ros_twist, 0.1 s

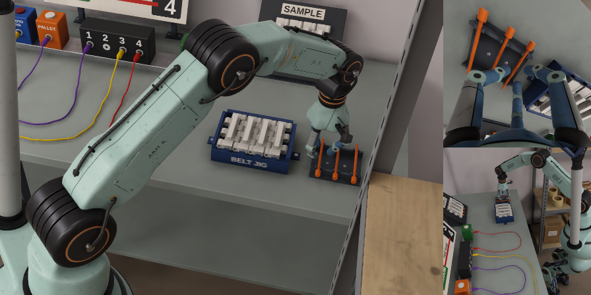R 584 64 58, 0 0 -100, -73 68 0, 27, tips 0 -22 147, 19 11 147, -19 11 146. Base. Camera -173 -670 1054, 39 60 -70, 86 -51 4

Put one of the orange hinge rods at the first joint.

twist: {linear: {x: -0.009, y: 0.000, z: -0.064}, angular: {x: 0.00, y: 0.00, z: -0.08}}
gripper: {position: 0.027}
thumb: {thumb_x: 0.000, thumb_y: 0.000, thumb_z: 0.000}
index: {index_x: 0.000, index_y: 0.000, index_z: 0.000}
middle: {middle_x: 0.000, middle_y: 0.000, middle_z: 0.000}
cmd_vel: {linear: {x: 0.000, y: 0.000}, angular: {z: 0.00}}
